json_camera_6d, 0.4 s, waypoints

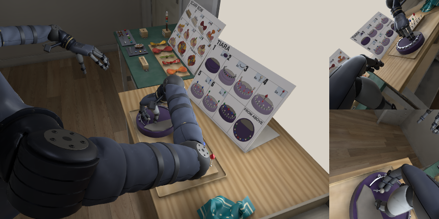R -57 36 995, 4 75 66, -83 -35 44, 24, tips 15 27 125, 24 67 125, 6 67 125, -10 40 66, -21 39 60. L -317 -181 1105, 33 76 56, -91 11 39, 96, tips 15 12 123, 21 -106 124, 4 -106 125, -13 -107 122, -28 -104 102. Base. Camera 738, 1 -75 -66
{"right": {"position": [-0.057, 0.036, 0.995], "rotation": [-0.562, 0.564, -0.605, -0.827, -0.349, 0.442], "gripper": 0.024, "thumb": [0.015, 0.027, 0.125], "index": [0.024, 0.067, 0.125], "middle": [0.006, 0.067, 0.125], "ring": [-0.010, 0.040, 0.066], "little": [-0.021, 0.039, 0.060]}, "left": {"position": [-0.317, -0.181, 1.105], "rotation": [-0.231, 0.638, -0.735, -0.915, 0.114, 0.387], "gripper": 0.096, "thumb": [0.015, 0.012, 0.123], "index": [0.021, -0.106, 0.124], "middle": [0.004, -0.106, 0.125], "ring": [-0.013, -0.107, 0.122], "little": [-0.028, -0.104, 0.102]}, "base": [0.000, 0.000, 0.000]}

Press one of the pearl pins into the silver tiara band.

{"right": {"position": [-0.065, 0.034, 1.001], "rotation": [-0.582, 0.534, -0.613, -0.813, -0.360, 0.458], "gripper": 0.019, "thumb": [0.015, 0.031, 0.124], "index": [0.023, 0.065, 0.125], "middle": [0.006, 0.065, 0.125], "ring": [-0.010, 0.041, 0.062], "little": [-0.021, 0.039, 0.057]}, "left": {"position": [-0.317, -0.181, 1.105], "rotation": [-0.231, 0.637, -0.735, -0.915, 0.114, 0.387], "gripper": 0.096, "thumb": [0.015, 0.012, 0.123], "index": [0.021, -0.106, 0.124], "middle": [0.004, -0.106, 0.125], "ring": [-0.013, -0.107, 0.122], "little": [-0.028, -0.104, 0.102]}, "base": [0.000, 0.000, 0.000]}
